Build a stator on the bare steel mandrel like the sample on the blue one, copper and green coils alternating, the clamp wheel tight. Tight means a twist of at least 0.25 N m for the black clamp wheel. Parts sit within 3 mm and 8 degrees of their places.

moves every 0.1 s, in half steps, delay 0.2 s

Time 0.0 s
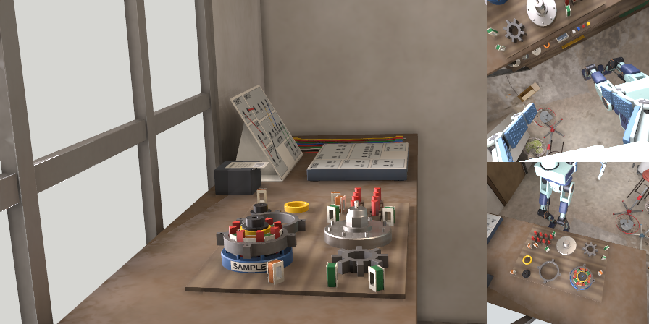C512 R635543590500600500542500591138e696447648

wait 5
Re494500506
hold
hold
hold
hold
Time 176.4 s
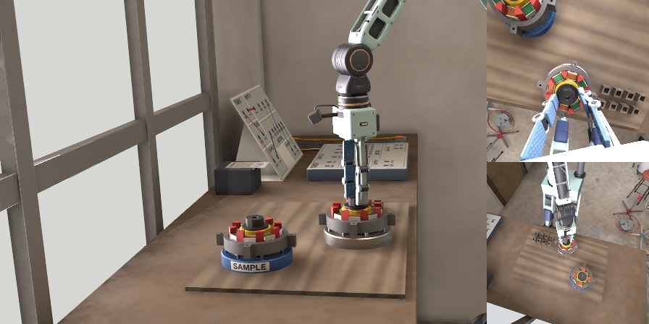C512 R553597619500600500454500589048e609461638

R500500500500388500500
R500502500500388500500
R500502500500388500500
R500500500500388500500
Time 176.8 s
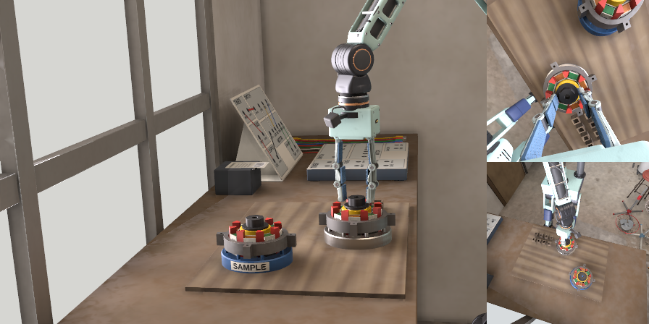C512 R552597619500600500403500523048e607463645

R500500500500388500500
R500500500500388500500
R500500500500388500500
R502500499500390500500
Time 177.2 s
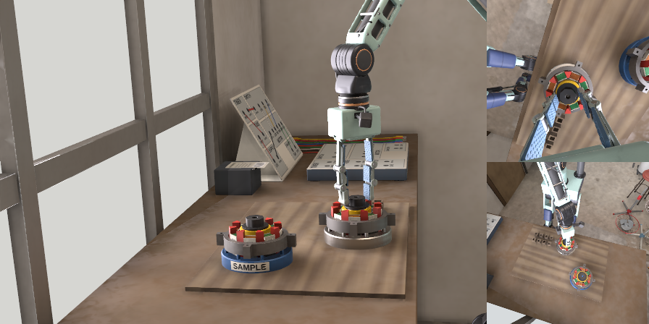C512 R552597618500600500413500451048e606464651

R500500500500392500500
R500502500500402500500e490522543
R500502500500426500500
R500500500500454500473
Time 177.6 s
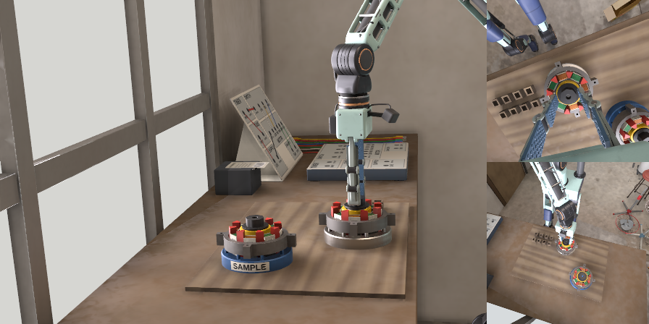C512 R552597618499600500486500401048e603469661

R499500498500480500500
hold
R500500500
hold
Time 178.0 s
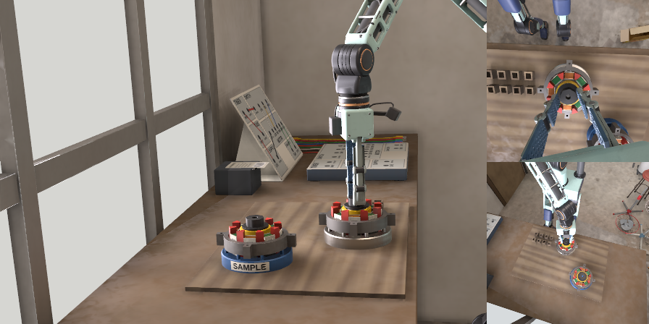C512 R552597618499600500507500400037e603471664

hold
hold
hold
R501500502500508500500
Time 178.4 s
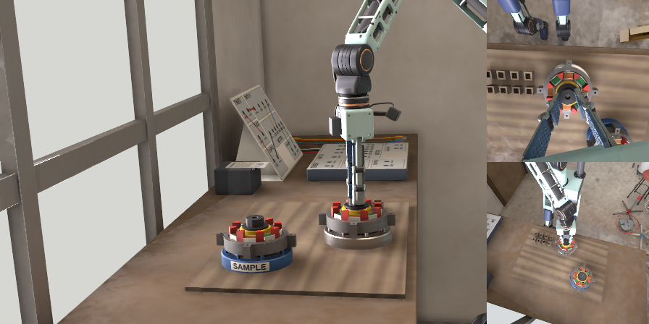C512 R552597618499600500507500400032e603471664

R501500502500524500500
R501500502500548500500
R501500502500580500500
R501500502500602500500
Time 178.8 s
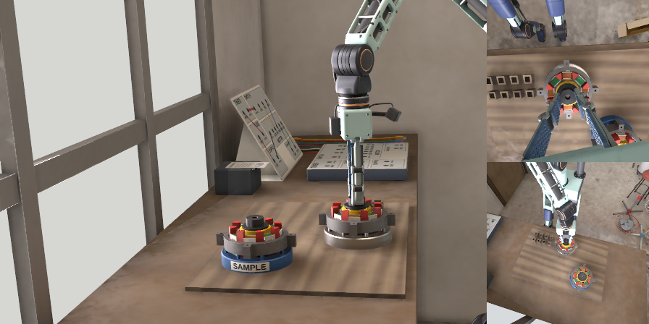C512 R552597618499600500494500400032e603470663

R501500502500610500500
R501498502500612500500
R501498502500614500500
R501498502500614500500
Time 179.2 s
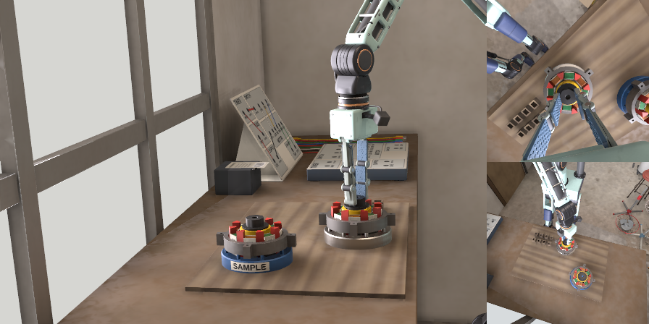C512 R552597618500600500420500440032e605466653

R501498502500614500500
R500500500500614500500
R500500500500612500500
R500500500500614500500
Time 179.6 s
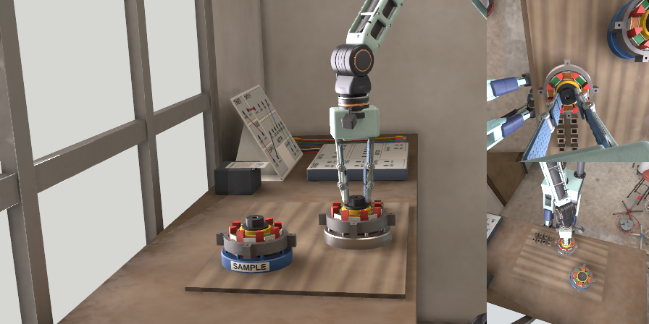C512 R552597618500600500402500521032e607463645

R500500500500612500500
R498500501500612500500
R498500501500612500500
R499500503500612500500
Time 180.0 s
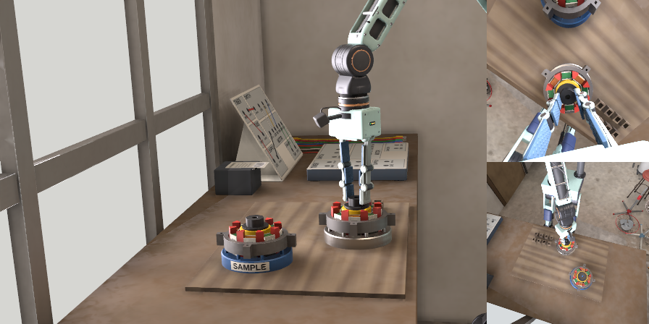C512 R553597618500600500452500587032e608462638

R499500503500610500500
R499500503500612500500
R499500503500612500500
R499500503500612500500
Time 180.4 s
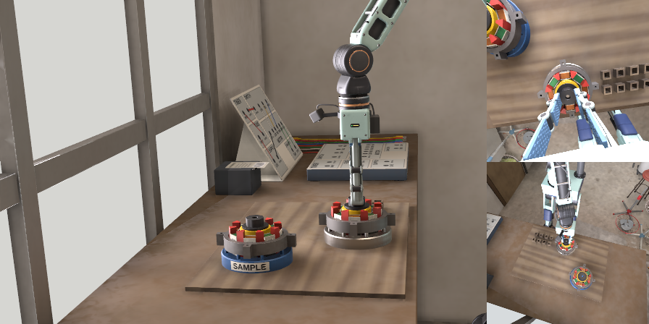C512 R553597618500600500524500597032e609461632

R499500503500612500500
R499500503500612500500
R499500503500612500500
R499500503500614500500
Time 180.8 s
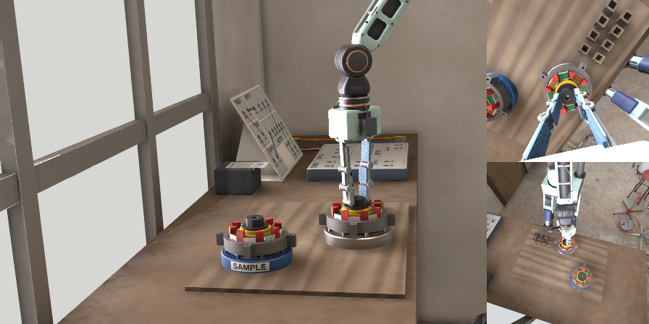C512 R553597618500600499593500536032e611461624

R499500503500612500500
R499500503500612500500
R499500503500612500500
R499500503500612500500
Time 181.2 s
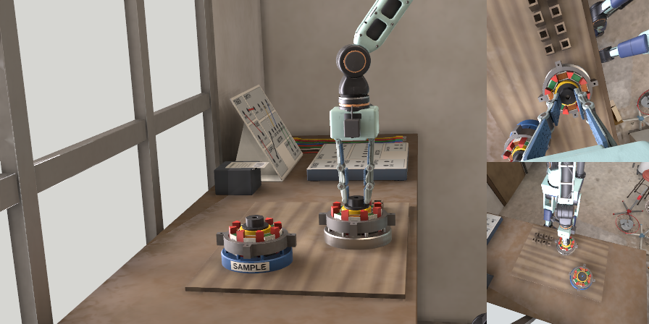C512 R553597618500600499593500463032e612462618

R501500502499610498500
R501500502499600498500
R501500502500574500500
R501500502500546500500
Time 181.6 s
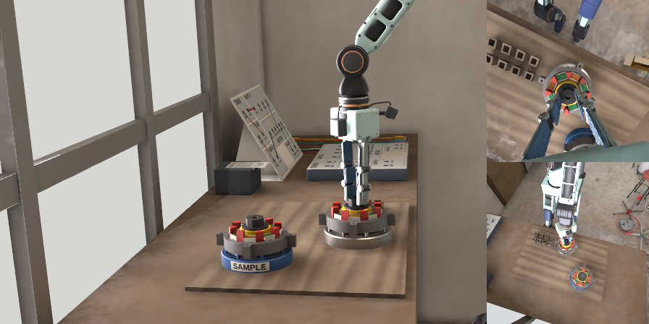C512 R552597618499600500535500406032e613463611

R501500502499522498500
hold
hold
R501500502500498500516
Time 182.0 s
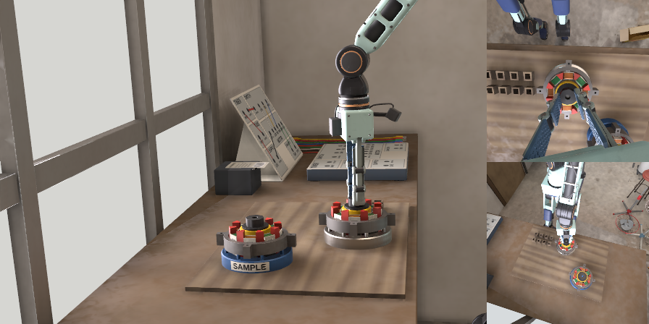C512 R552597618499600500506500400032e613464607

hold
hold
hold
R500500500499494498500
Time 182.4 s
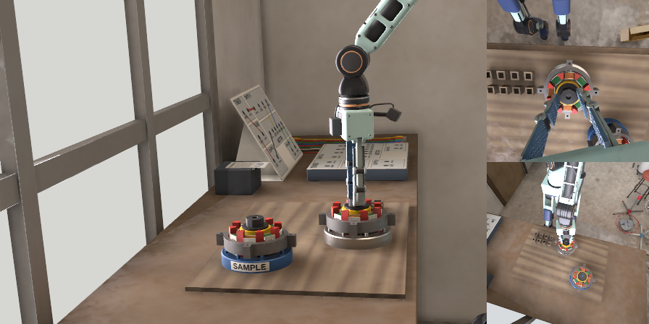C512 R552597618499600500507500400048e614464607

R500500500500476500500
R500500500500452500500
R502500499500420500500
R500500500500400500500
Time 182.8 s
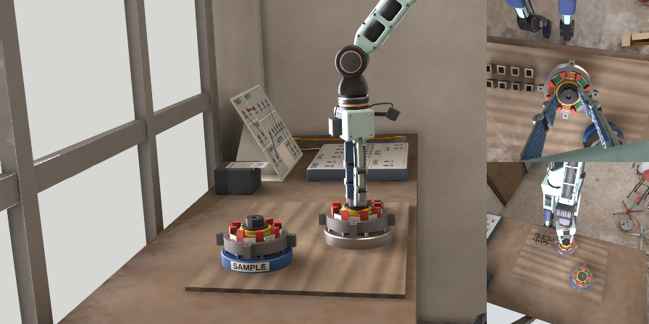C512 R552597618499600500520500402048e613464608

R500500500500390500500
R500498500500388500500
R500498500500388500500
R500500500500386500500
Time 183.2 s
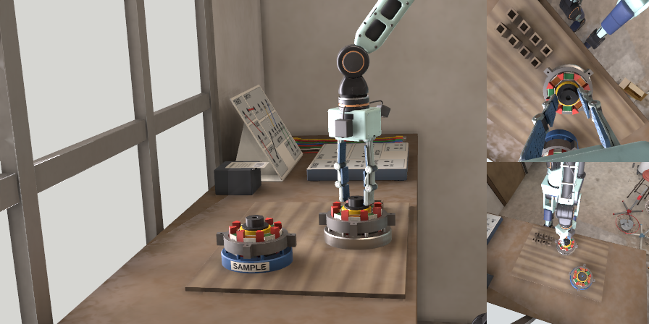C512 R552597618500600500581500442048e612462614

R499500498500388500500
R500500500499390498500
R500500500499390498500
R498500501500388500500
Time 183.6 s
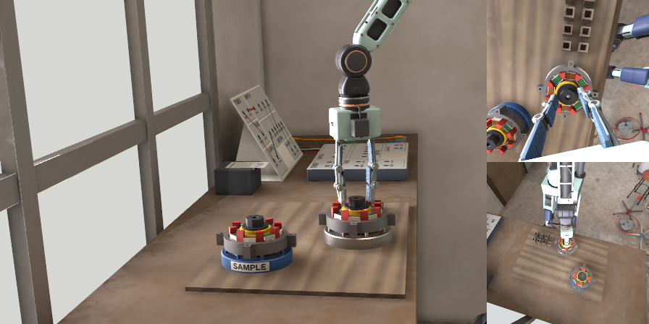C512 R553597618500600500594500534048e611461623

R500500500498388501500
R502500499500390500500e492500540
R501500502500388500500
R501500502500388500500
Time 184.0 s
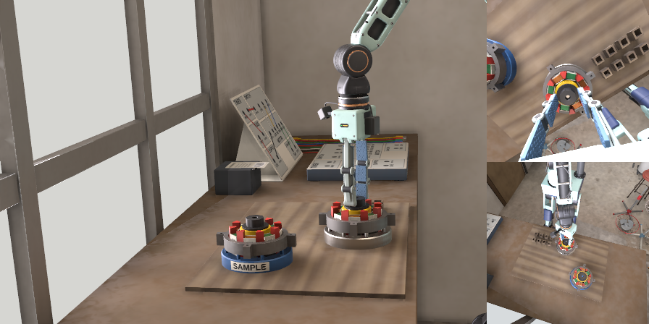C512 R553597618500600500537500593048e610461631

R500500500499390498500
R500500500499388498500
R498500501500388500500
R500502500500390500500
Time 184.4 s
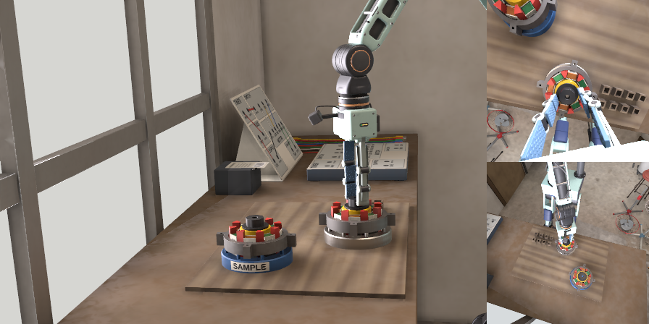C512 R552597619501600500453500588048e608462638

R502502499500388500500
R500500500500388500500
R500500500500388500500
R500500500500390500500
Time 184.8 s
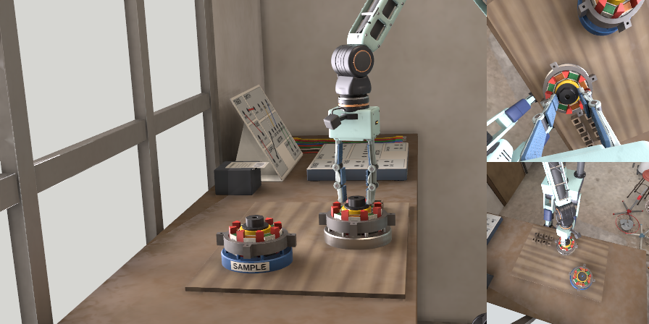C512 R552597619500600501406500533048e607463643

R500500500500388500500
R500500500500388500500
R500500500499388498500
R500500500499390498500
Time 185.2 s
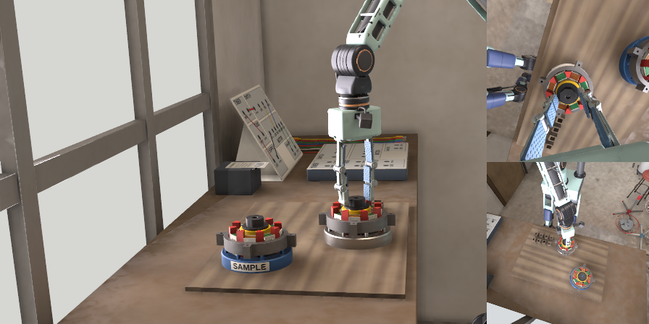C512 R552597618499600501413500451048e605465651

R500500500498390501500
R500500500498402501500
R500500500500426500500
R500502500500454500473
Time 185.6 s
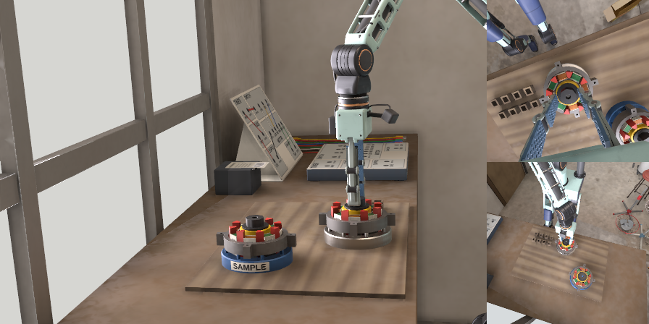C512 R552597618500600500477500403048e604469660

R499502498500480500500
R500500500
hold
hold
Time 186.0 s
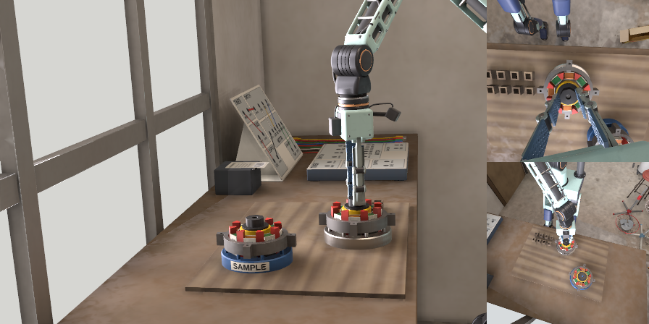C512 R552597618500600500507500400033e602471664

hold
R501500502500508500500
R501500502500526500500
R501500502500552500500
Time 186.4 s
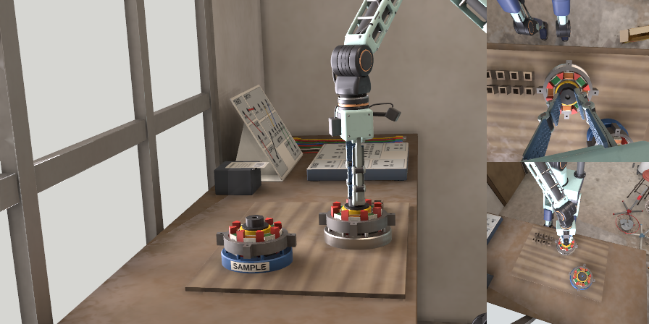C512 R552597618500600500506500400032e602471664

R501500502500582500500
R501500502500604500500
R501500502500614500500
R501500502500616500500
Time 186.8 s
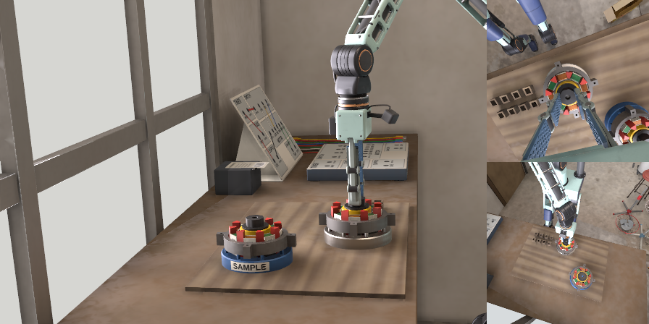C512 R552597618500600500451500413032e604468658

R500500500500616500500
R500500500500614500500
R500500500500614500500
R500500500500614500500
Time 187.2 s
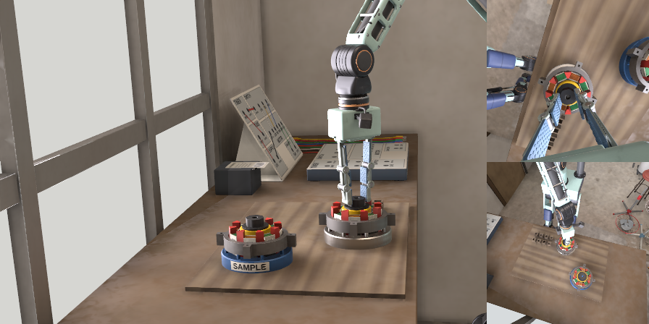C512 R552597618500600500404500471032e605465651

R500500500500614500500
R500500500500614500500
R498500501500612500500
R498500501500612500500
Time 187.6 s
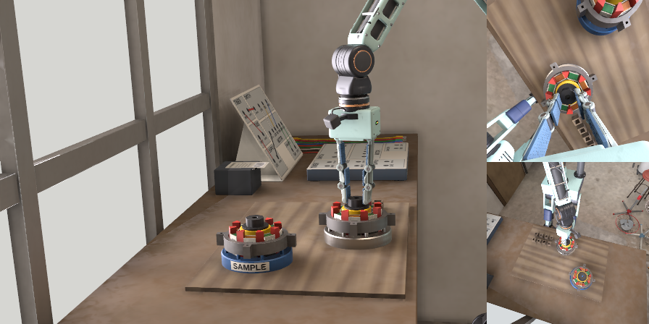C512 R552597618500600500422500563032e607462641

R498500501500612500500
R498500501500614500500
R499500503500614500500
R499500503500614500500
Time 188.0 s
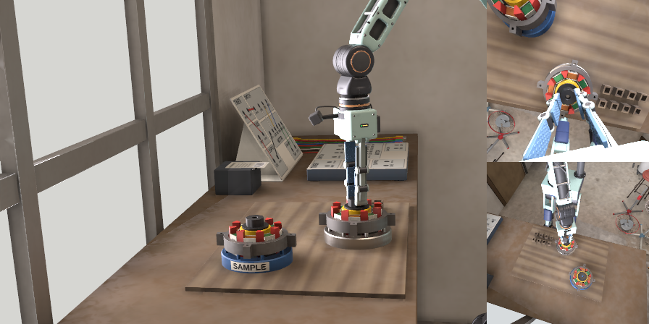C512 R553597618500600500486500599032e608461635

R499500503500614500500
R499500503500612500500
R499500503500612500500
R499500503500614500500
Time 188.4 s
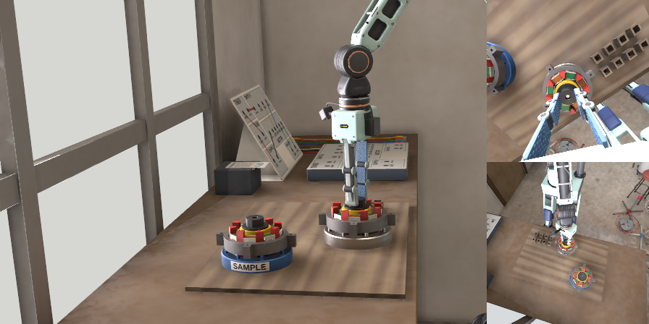C512 R553597618500600500567500575032e610461628

R499500503500614500500
R499500503500614500500
R499500503500614500500
R499500503500614500500
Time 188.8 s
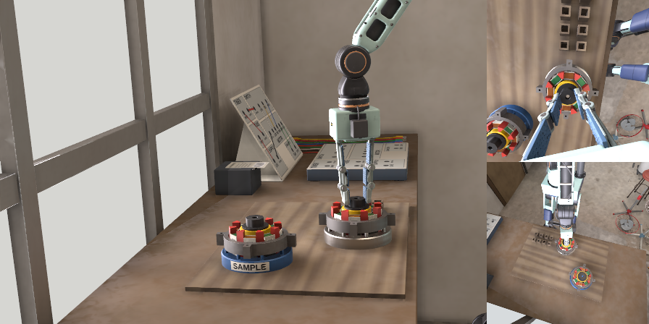C512 R553597618500600500599500488032e611462619

R499500503500612500500
R501500502500600500500e505506475
R501500502500576500500
R501500502500550500500
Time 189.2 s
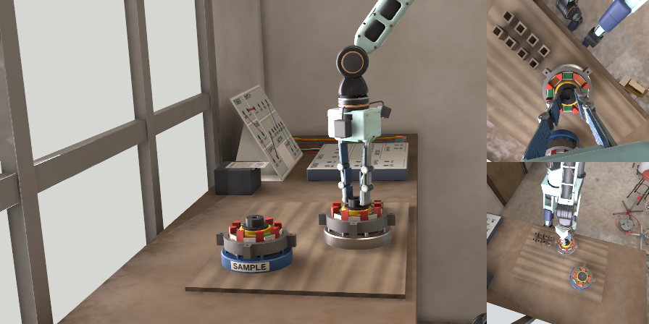C512 R552597618500600499558500419032e612463612

R501500502500522500500
hold
hold
R501500502500514500500
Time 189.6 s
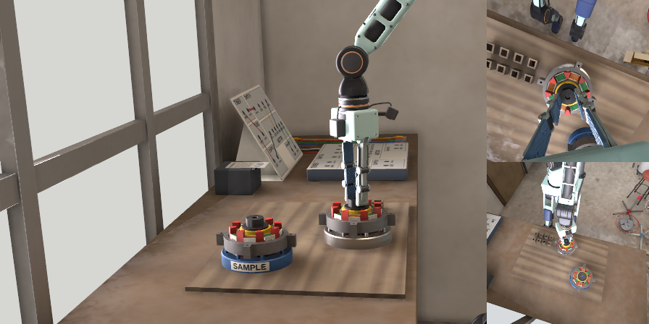C512 R552597618500600499539500408032e613463611

R501500502500526500500
R501500502500530500500
R501500502500528500500
R501500502500518500500
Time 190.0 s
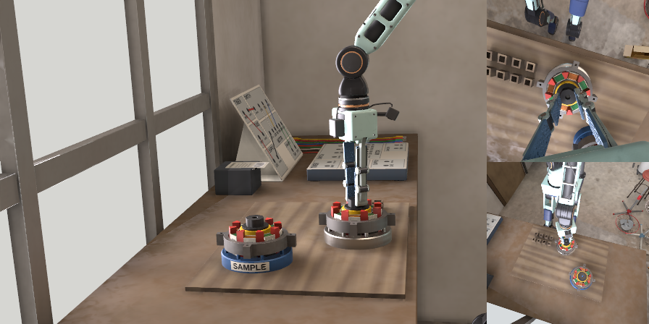C512 R552597618499600499525500403032e613464609

hold
hold
R501500502502504499514
hold
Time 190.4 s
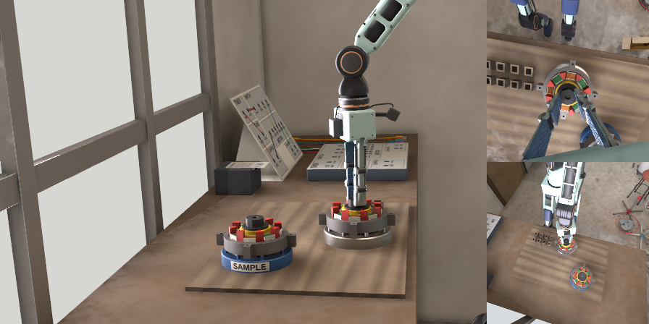C512 R552597618499600499519500402032e613464609

hold
hold
R500490500
R500474500
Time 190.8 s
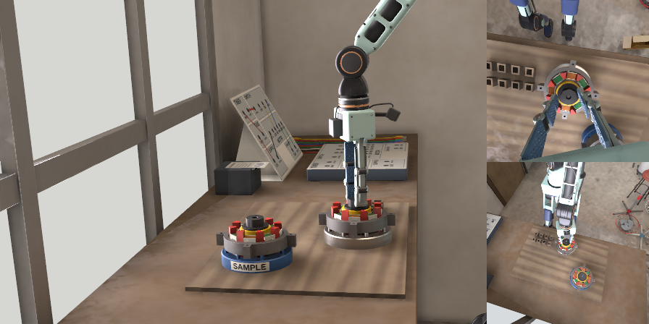C512 R552597618500600500518500402046e613464608

R498446501
R498418501
R500398500
R500394500
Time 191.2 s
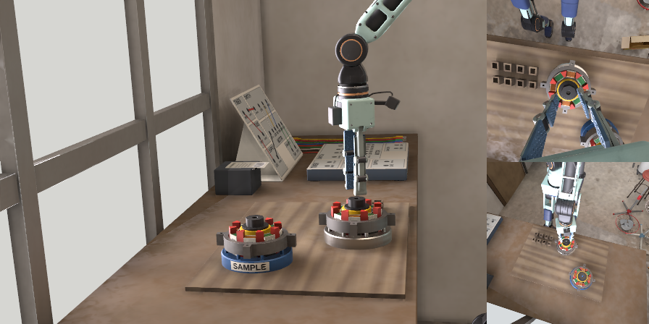C512 R552586618499600500517500402046e619459610

R500410500
R499436498499500498500
R502466499
R500486500
